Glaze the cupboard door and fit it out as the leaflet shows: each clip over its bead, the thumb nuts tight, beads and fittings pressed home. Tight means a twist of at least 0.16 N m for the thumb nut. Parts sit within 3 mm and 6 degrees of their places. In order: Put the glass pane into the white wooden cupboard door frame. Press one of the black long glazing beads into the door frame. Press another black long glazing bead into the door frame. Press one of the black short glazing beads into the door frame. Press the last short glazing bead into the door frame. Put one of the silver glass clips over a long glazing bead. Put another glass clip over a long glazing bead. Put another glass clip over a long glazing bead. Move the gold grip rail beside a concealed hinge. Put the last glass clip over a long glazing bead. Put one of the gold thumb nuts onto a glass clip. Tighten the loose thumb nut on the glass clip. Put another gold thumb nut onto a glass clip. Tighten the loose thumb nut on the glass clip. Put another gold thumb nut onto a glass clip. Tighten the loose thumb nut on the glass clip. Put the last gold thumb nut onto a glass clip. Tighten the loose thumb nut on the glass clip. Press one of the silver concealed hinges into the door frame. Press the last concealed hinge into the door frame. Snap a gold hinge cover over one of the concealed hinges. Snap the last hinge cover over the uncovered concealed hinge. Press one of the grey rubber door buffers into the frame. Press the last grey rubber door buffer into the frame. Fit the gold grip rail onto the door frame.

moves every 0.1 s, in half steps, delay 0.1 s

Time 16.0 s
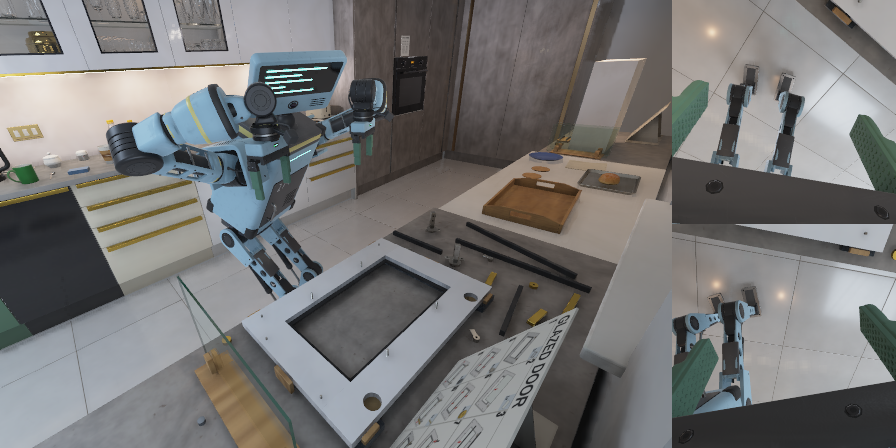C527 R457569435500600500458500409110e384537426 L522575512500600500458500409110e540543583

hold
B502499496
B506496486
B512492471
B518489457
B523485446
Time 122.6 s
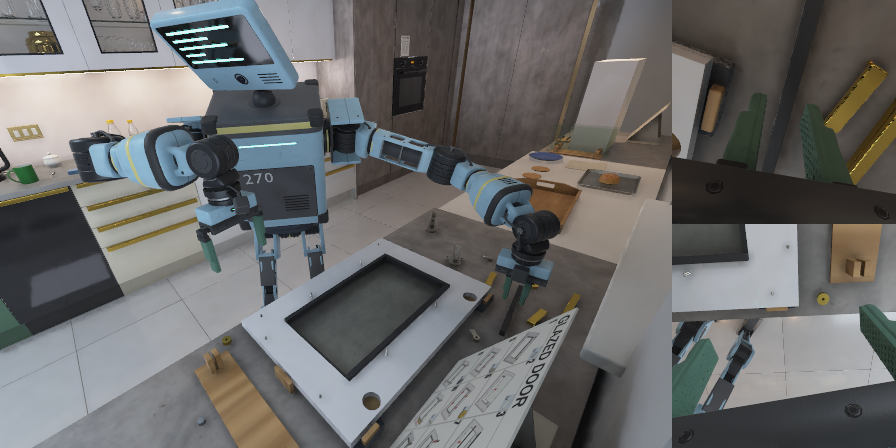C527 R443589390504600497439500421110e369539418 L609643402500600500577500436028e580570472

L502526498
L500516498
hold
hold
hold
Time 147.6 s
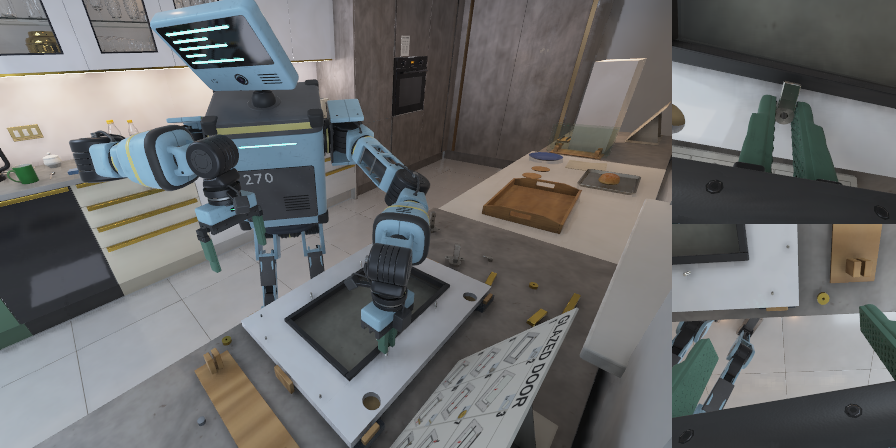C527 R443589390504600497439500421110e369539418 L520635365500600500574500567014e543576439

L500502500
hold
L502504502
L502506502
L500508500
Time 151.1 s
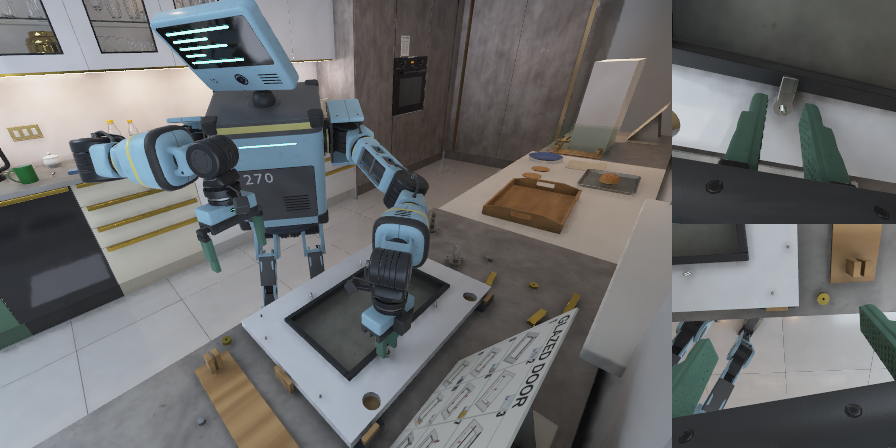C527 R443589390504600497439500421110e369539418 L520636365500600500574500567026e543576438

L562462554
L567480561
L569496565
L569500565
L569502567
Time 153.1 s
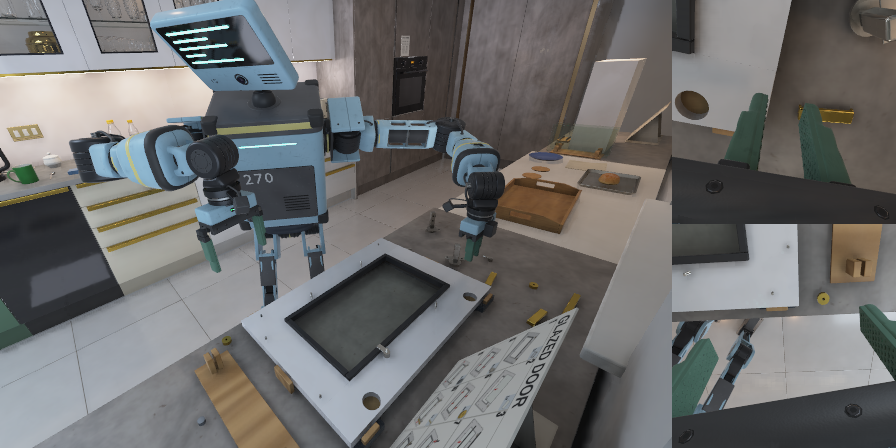C527 R443589390504600497439500421110e369539418 L593627433500600500574500567026e591555508

L573508567500502500500
L571514565
L568528561
L562544556
L549552543500502500500
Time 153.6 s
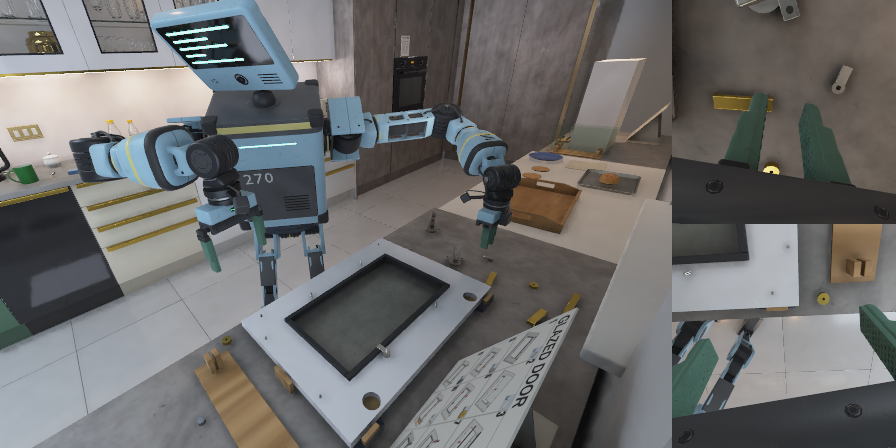C527 R443589390504600497439500421110e369539418 L612630451500600500575500566026e591547519

L534552532
L522544523
L515532517
L511518509502502498500
L506510506
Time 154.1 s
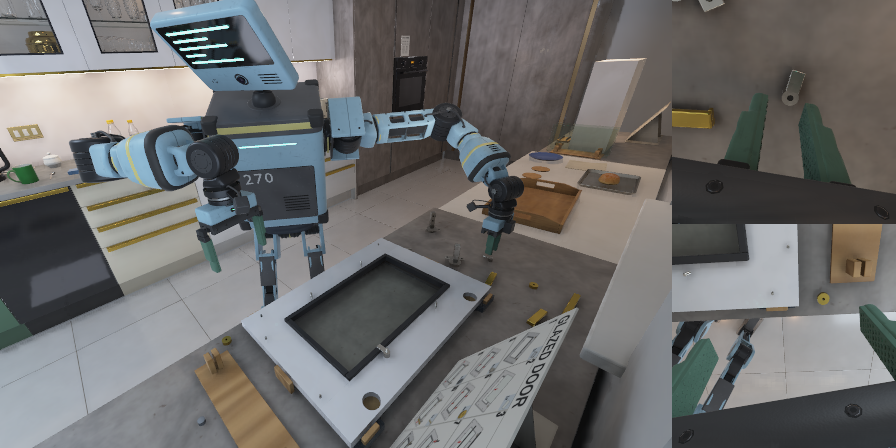C527 R443589390504600497439500421110e369539418 L621642459500600500576500565026e591548518

L502504502500500500500
hold
hold
L500508498500502500500
L500518498500504500500
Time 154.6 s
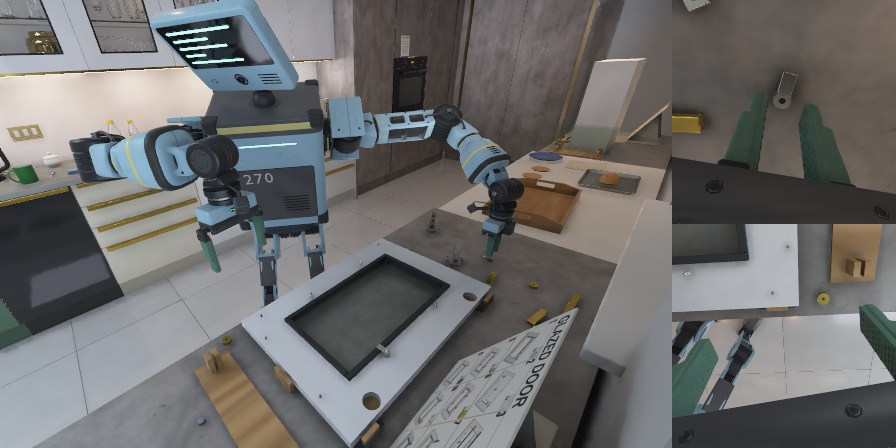C527 R443589390504600497439500421110e369539418 L622643460500600501576500565026e591548518

L502526498500506500500
L502526498500506500500
L500520498
L500512498500502500500
hold
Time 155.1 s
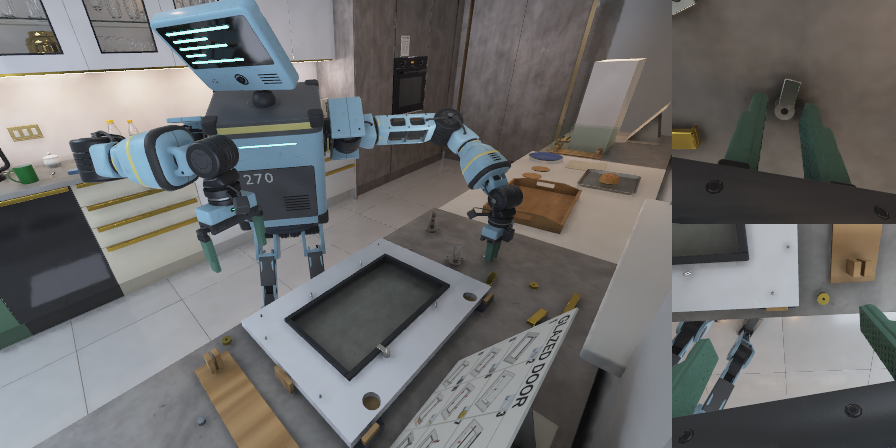C527 R443589390504600497439500421110e369539418 L622649459500600501579500562026e591552515

hold
hold
L500500500500500500494
hold
L500500500500500500494
hold
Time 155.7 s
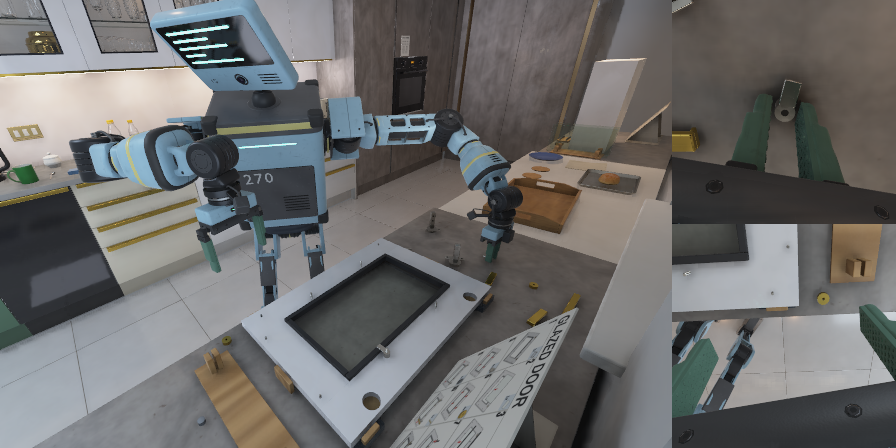C527 R443589390504600497439500421110e369539418 L622650459500600501579500561020e591552515

L500500500500500500495
hold
L500500500500500500495
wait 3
L500476500
L498450498
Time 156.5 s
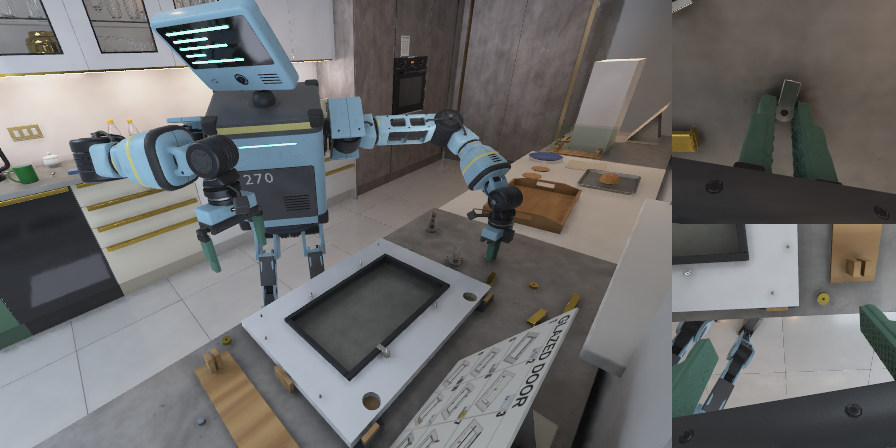C527 R443589390504600497439500421110e369539418 L622650459500600501579500561014e591552515

L489426489500498500500e498478526
L474422476500496500500
L459434461
L442458450502498500500
L431476437500496500500
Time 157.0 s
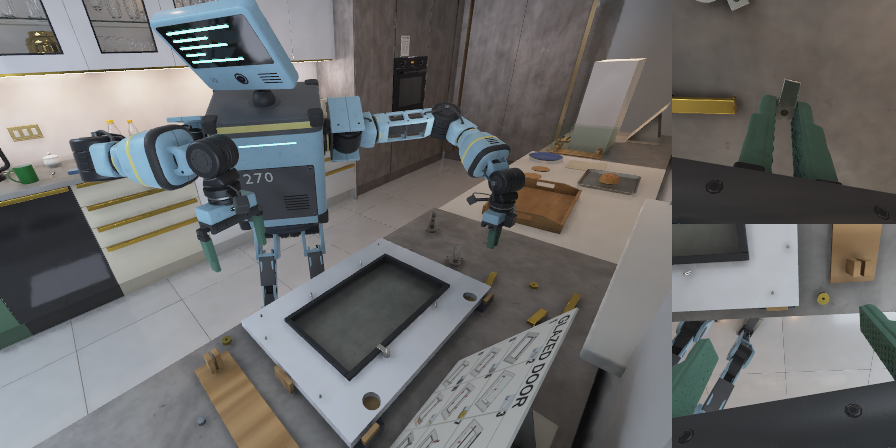C527 R443589390504600497439500421110e369539418 L617633454500600500578500563014e591547520

L427490433
L425496435500498502500
L425494435500498502500
L425494435500496500500
L425494433
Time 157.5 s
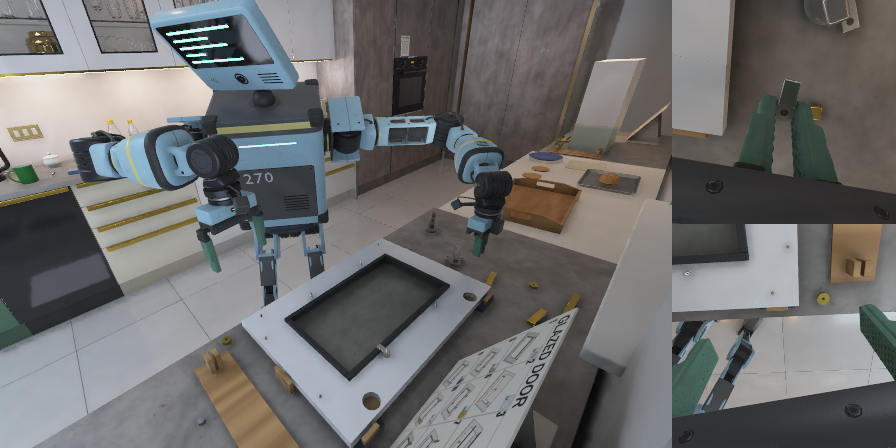C527 R443589390504600497439500421110e369539418 L598629437500600501576500565014e591553511

L427496433500498500500
L427498433500498500500
L427500431500496500500
L429504433
L429512435
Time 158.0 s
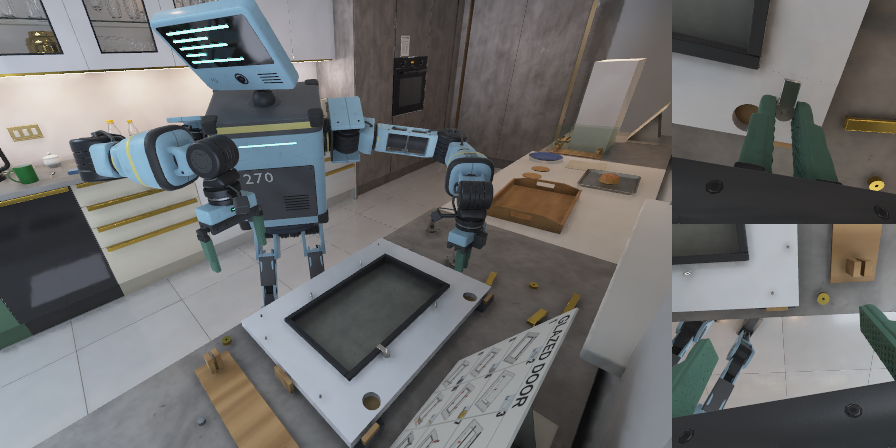C527 R443589390504600497439500421110e369539418 L578628419500600501574499567014e589564494

L430516439498500500500
L438518446e474522440
L448518452
L461514461
L472510472
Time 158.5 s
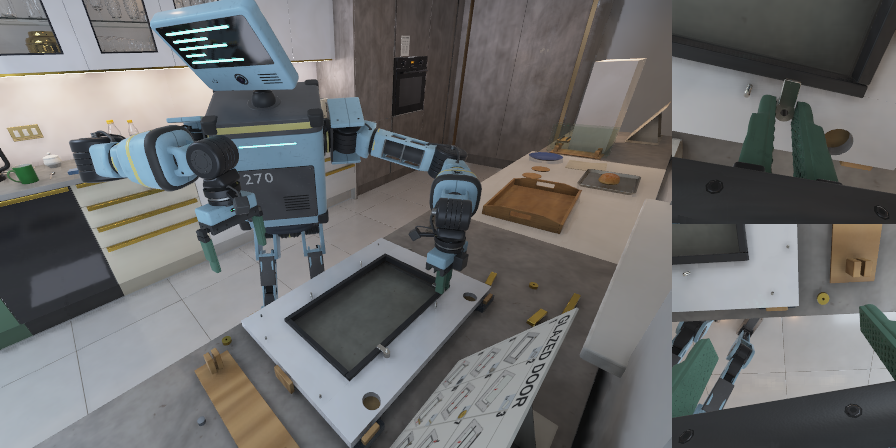C527 R443589390504600497439500421110e369539418 L561632403500600500574500568014e582571477

L485504485
L491502493
hold
hold
hold
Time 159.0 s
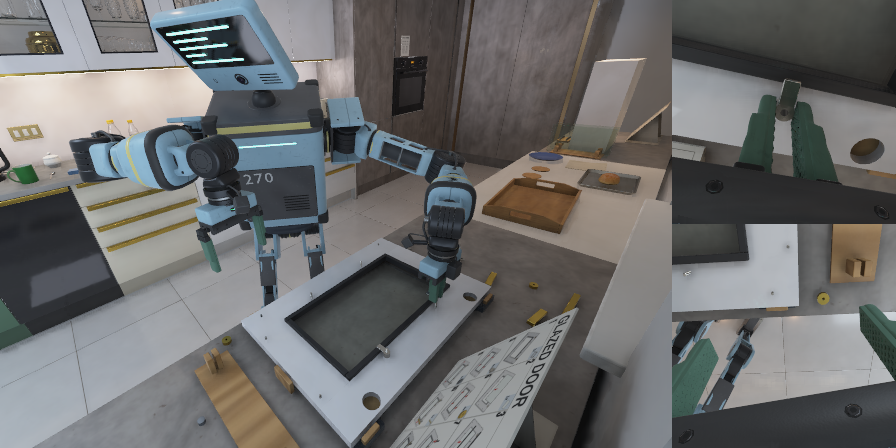C527 R443589390504600497439500421110e369539418 L556634399500600500574500567014e579573472

L502500500
L506502498
L506504498
hold
L500504500
L500506500
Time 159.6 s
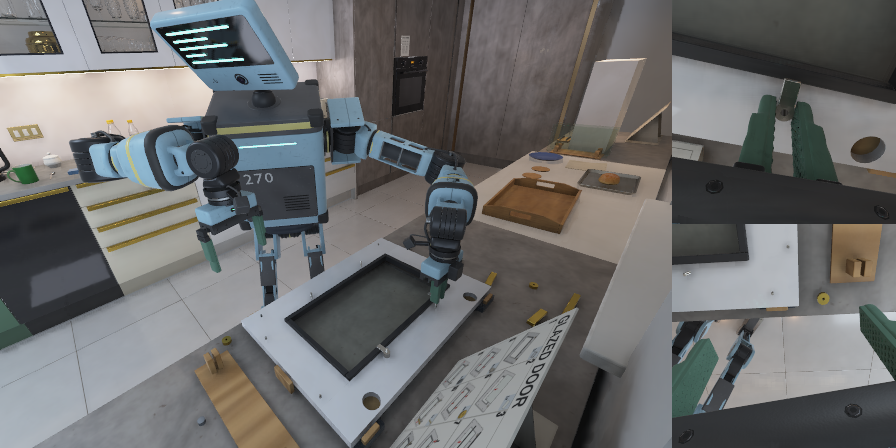C527 R443589390504600497439500421110e369539418 L557634398500600500574500567014e579574472

L502506500
L502506500
L500508500
L500510500
L502510500
